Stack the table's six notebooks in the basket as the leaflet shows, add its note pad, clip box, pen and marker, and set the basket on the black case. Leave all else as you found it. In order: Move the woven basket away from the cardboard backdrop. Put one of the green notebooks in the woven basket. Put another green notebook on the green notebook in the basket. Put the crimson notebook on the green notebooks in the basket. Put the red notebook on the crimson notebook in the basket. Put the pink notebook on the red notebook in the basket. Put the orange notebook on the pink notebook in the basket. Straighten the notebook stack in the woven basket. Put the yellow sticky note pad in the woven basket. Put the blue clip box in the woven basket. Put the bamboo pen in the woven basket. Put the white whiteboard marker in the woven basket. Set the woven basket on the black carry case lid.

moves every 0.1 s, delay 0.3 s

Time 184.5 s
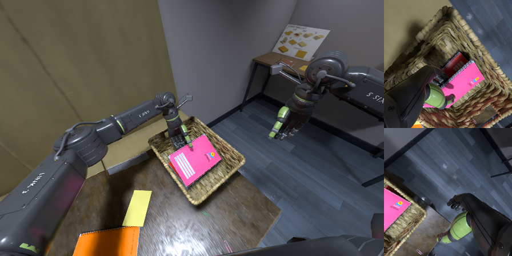C546 R568588327458581458557559557080t515499624i521594625m504594625r488595622l473596607e624547276 L496624342551555434527417451028t515472624i521427625m504430625r487432622l473431609e428571302 E492546

L495521506515498514500
L493520508514500512500
L491516511512500510500
L492502510509500507500
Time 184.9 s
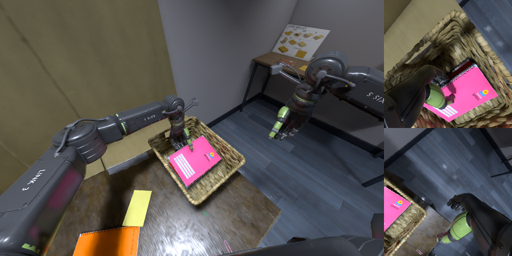C546 R568588327458581458557559557080t515499624i521594625m504594625r488595622l473596607e624547276 L495631344542575449547434441024t515472624i521434625m504434625r487433622l472431609e429569303 E492546

L495485504
L500468498
L503455493
L505448491
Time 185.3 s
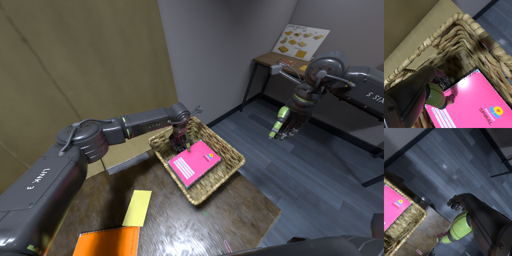C546 R568588327458581458557559557080t515499624i521594625m504594625r488595622l473596607e624547276 L491635349531587461554450432024t515472624i521433625m504434625r487433622l473431609e430566303 E492546

L506448489
L505460491
L502480495
hold
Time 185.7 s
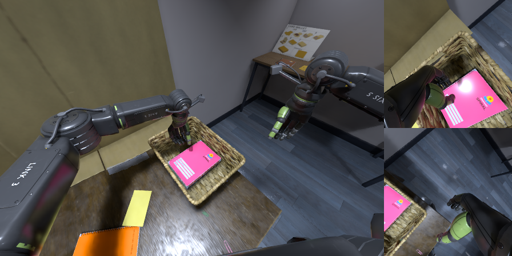C546 R568587327458581458557559557080t515499624i521594625m504594625r488595622l473596607e624547276 L494614346531587461554450432024t515472624i521434625m504434625r487433622l473431609e428556304 E492546

hold
hold
hold
R483502501501496499500t500506500i500492501m500494500r500495500l500495502 L501496482501491501500t500507500i500493500m500493500r500493500l500493500
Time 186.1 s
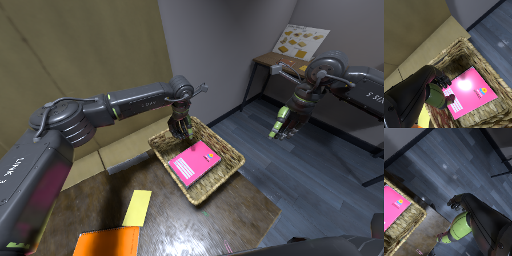C546 R568588327458581458557559557080t515499624i521594625m504594625r488595622l473596607e624547276 L494610345531587461554450432024t515472624i521434625m504434625r487433622l473431609e428553304 E492546

R466506504501493499500t500512500i500486501m500488500r500489500l500489503 L502494463503480502500t500519500i500481500m500485500r500486500l500481500
R449511506501489499500t500512500i500487500m500488500r500489500l500489502 L502492446504472504500t500527500i500474500m500479501r500477501l498475498
R439514508502487498500t500511500i500490500m500488500r500489500l500487501 L503491434503466505500i500480500m500483501l500481497
R434516509503486498500t500510500i500488500m500488500r500488500l500489500e462497547 L506489428502463506500m500486500r500486499e511484502
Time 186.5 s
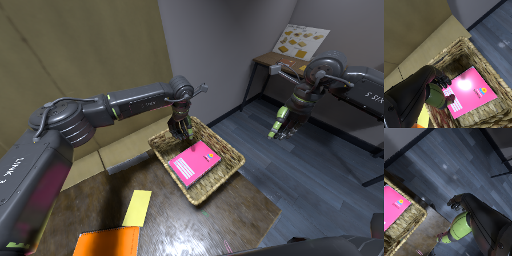C546 R563589328460581457555558560073t515502624i521590626m504591625r488592622l473593608e621547281 L495609341534587465560451437031t515476624i521430625m504430625r487429622l472427609e425553304 E492546

R432517509503485499500t500510500i500490500m500488500r500488500l500489500e456498546 L507489428502462507500l501498499e522467502
R432518509503485499500t500509500i500494500m500494500r500495500l500497500e450500544 L506490434501465507500e527468502
R432518508503486499500t500501500i500497500m500499500r500495500l500497500 L505491444500470506500
R431518509503486499500t501510498i500493499m500496499 L502494466499482504500
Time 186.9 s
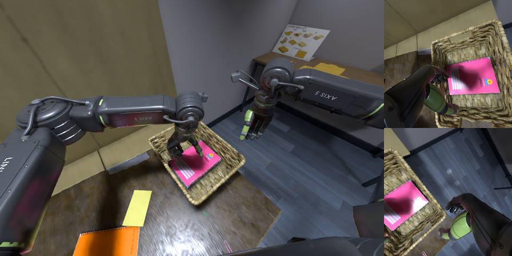C546 R539595332471583453544555571043t515516625i521574626m504575626r488577622l473577610e606545301 L498605314539591488587459472078t515500624i521406625m504408626r487407622l472404607e429545304 E492546

R431519509503486500500t500503499i500497499m500498499
R438516509503487500500t501511498i500495499m500496499
R448513507503489500500t499498501i500504501m500501501 L500499499
R470506503502494500500i500504501m500501501
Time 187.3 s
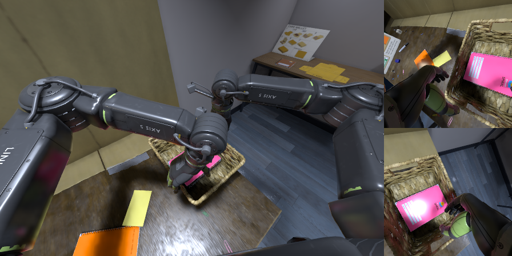C546 R506605336485585450526552581026t516526623i521566625m504568625r488570622l473572610e580548316 L499603296534594503594466505080t515501624i521406625m504406625r487405621l472404607e436540304 E492546

R491501500501498500500t499495501
hold
hold
hold
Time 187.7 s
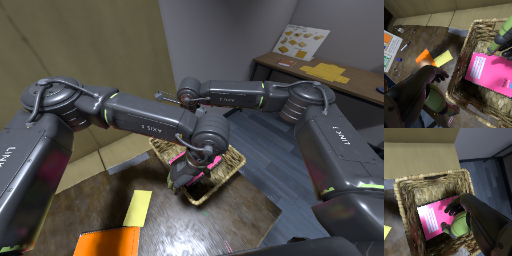C546 R493609338491586451517550585029t515525624i521569626m504569626r488570622l473572610e568550320 L500603296534594502594466505080t515501624i521406625m504406625r487405621l472404607e437540304 E492546

hold
R499499499
R498498499
L500500499
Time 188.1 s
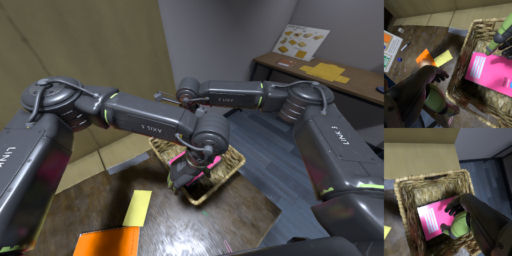C546 R493609338490587451517550585030t515524624i521569626m504569626r488570622l473572610e568550320 L500603296534594502594466504080t515501624i521406625m504406625r487405621l472404607e436540304 E492546

hold
R500499499
hold
B498502501
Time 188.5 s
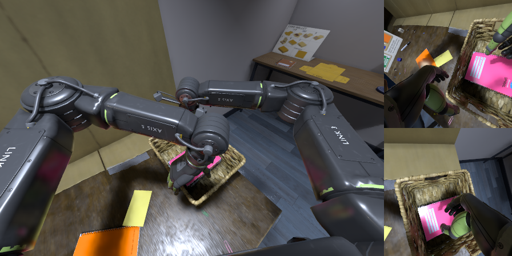C546 R492608338490587451517550585030t515524624i521569626m504569626r488570622l473572610e567550320 L500603296534594502594466505080t515501624i521406625m504406625r487405621l472404607e436540304 E492546

B492508506
B484517512
B476526519
B468533524
